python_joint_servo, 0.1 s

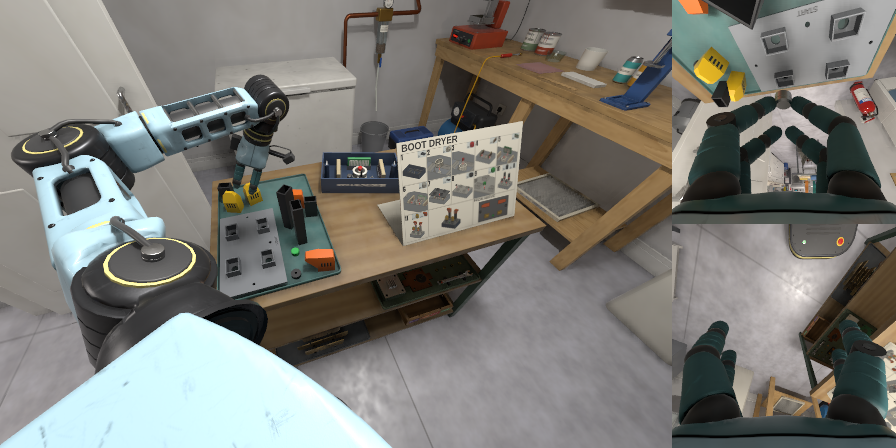R joints -11 131 25 119 -49 79 129, 380 -260 314, 0 0 -100, 0 100 0, 112, tips 19 -66 131, 19 66 131, -19 66 131, -19 -66 131. L joints 64 94 -62 103 -102 113 -126, 317 550 212, -32 29 -90, -68 -73 0, 14, tips 19 14 131, 19 -15 131, -19 -10 129, -19 9 129. Torso joints 704. Base. Head 42 48. Camera 108 54 603, 50 45 -74, 67 -74 0
right.servo_j([-0.190, 2.295, 0.442, 2.083, -0.862, 1.375, 2.249])
right.gripper.move(0.112)
right.move_thumb(0.019, -0.066, 0.131)
right.move_index(0.019, 0.066, 0.131)
right.move_middle(-0.019, 0.066, 0.131)
right.move_ring(-0.019, -0.066, 0.131)
left.servo_j([1.117, 1.635, -1.081, 1.806, -1.788, 1.971, -2.198])
left.gripper.move(0.014)
left.move_thumb(0.019, 0.014, 0.131)
left.move_index(0.019, -0.015, 0.131)
left.move_middle(-0.019, -0.010, 0.129)
left.move_ring(-0.019, 0.009, 0.129)
torso.move(0.704)
base.move(0.000, 0.000, 0.000)
head.move(0.734, 0.839)

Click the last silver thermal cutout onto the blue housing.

right.servo_j([-0.202, 2.300, 0.444, 2.073, -0.862, 1.372, 2.243])
left.servo_j([1.117, 1.623, -1.080, 1.797, -1.793, 1.975, -2.199])
left.gripper.move(0.000)
left.move_thumb(0.019, 0.010, 0.130)
left.move_index(0.019, -0.010, 0.129)
base.move(0.018, -0.002, 0.000)
